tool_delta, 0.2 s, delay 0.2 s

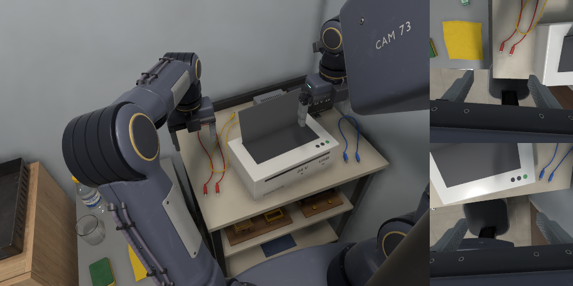R 228 537 566, 0 100 0, 96 0 27, 110. L -103 582 545, 0 100 -1, 96 0 27, 86. Base. Camera 825, -6 74 67, 100 9 0

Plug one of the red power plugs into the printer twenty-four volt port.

R500500500 L560518546500500500491
